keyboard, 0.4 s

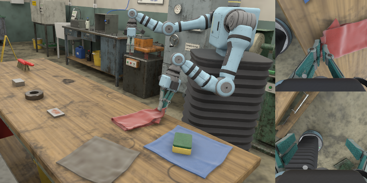R -29 277 1535, 0 100 0, 4 0 100, 120. L 135 436 1008, -24 95 -18, -86 -30 -42, 4. Camera 484, 2 34 94, 100 -5 0

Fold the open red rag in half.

L> d1 f5 i3 q3 j2 z35
